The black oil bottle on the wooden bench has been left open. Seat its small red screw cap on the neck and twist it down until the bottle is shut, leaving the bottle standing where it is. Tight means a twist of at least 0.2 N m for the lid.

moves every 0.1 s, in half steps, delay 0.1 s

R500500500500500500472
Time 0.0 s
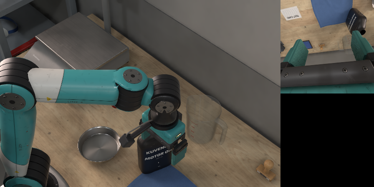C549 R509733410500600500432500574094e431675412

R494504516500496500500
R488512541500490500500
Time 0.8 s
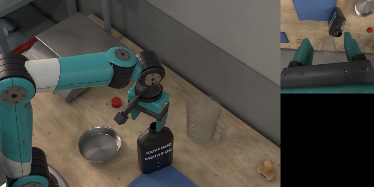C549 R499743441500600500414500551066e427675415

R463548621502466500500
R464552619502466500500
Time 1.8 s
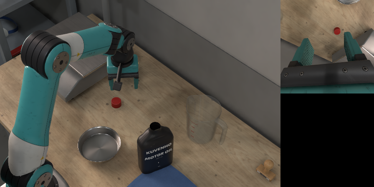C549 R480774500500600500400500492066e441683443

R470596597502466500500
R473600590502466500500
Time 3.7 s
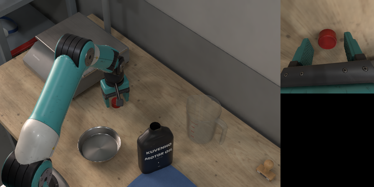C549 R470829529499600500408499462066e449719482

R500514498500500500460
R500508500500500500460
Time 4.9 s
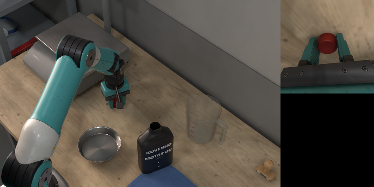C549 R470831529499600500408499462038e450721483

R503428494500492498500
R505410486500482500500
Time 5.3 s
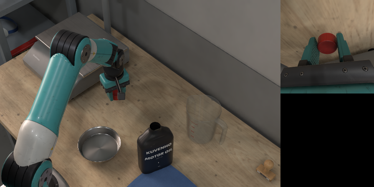C549 R471815527500600501412500453038e448712477

R525392448500460500500
R526396440498460500500
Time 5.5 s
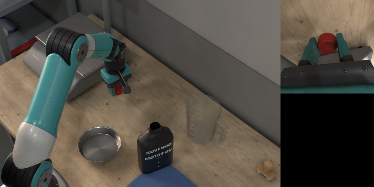C549 R473803522500600501419501442038e447704471

R535404431498460500500
R542412424498460500500
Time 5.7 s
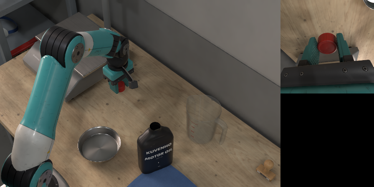C549 R476792516500600501428501430038e446696463

R547422416500460500500
R547432410500460500500
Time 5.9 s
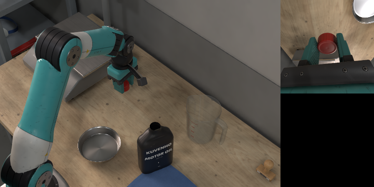C549 R481783507500600501439501421038e445691455

R552442405498460500500
R556452403498460500500
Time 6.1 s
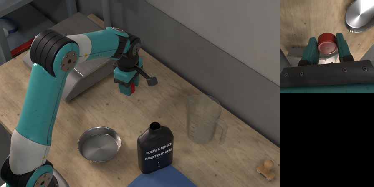C549 R486776498500600501452501412038e445686447

R559462398498462500500
R559472392498462500500
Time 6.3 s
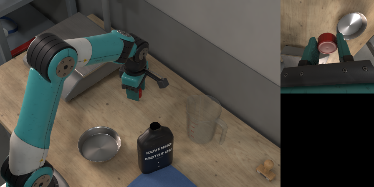C549 R492772487499600501465501406038e444683440

R557482397500464500500
R549490411500468500500
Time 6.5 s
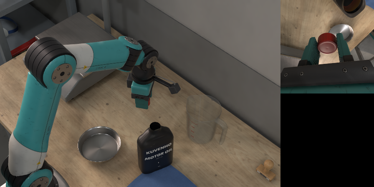C549 R498769476499600501478500402038e445682434

R537498429498480500500
R525502452
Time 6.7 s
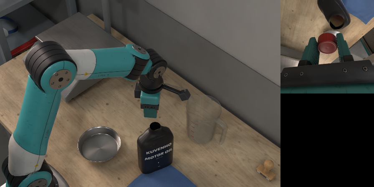C549 R503768467499600501489501401038e445681430

R515504473
hold
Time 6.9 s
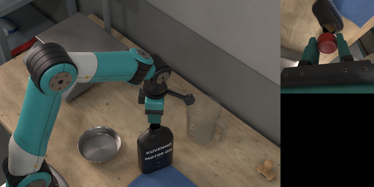C549 R505768463499600500490500400038e446681428

hold
hold
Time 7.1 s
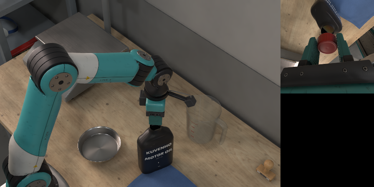C549 R505769462499600500490500401038e447681428

R498512500498500498500
R496522500496500498500
R496522500496500498500
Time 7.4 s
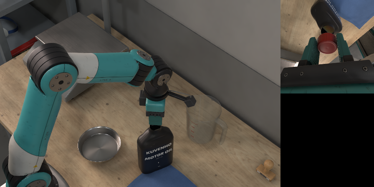C549 R505770462500600499490499401038e447681429

R498516500
hold
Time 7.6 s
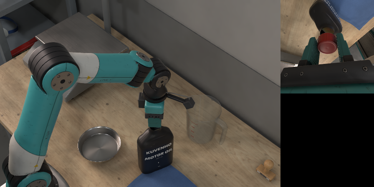C549 R505772462501600498490498401038e447681429

R500504500
hold
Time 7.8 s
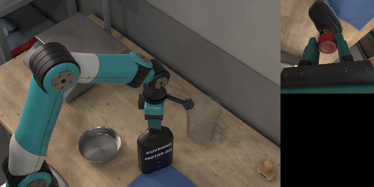C549 R505773462501600498490498401038e447681430

hold
R500502500
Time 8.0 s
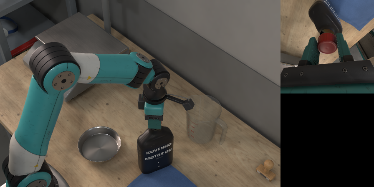C549 R505773462501600498490498401038e448681430

R500504500
R500508500
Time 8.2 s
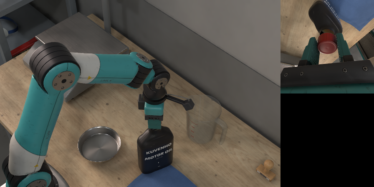C549 R505774462501600498490498401038e448681430

R498510500
R498514500
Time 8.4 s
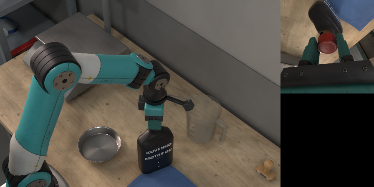C549 R505775462501600498490498401038e448682430

R500514500
hold
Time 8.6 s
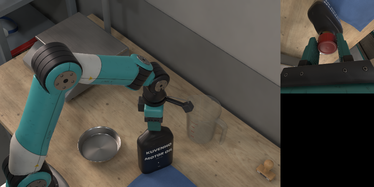C549 R505776462501600498490498401038e448682430

R500502500
hold
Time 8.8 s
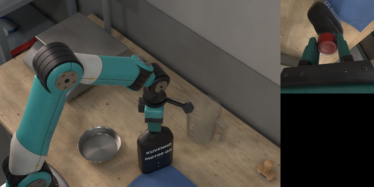C549 R505777462501600498490498401038e449682431

hold
R500506500
R500512500
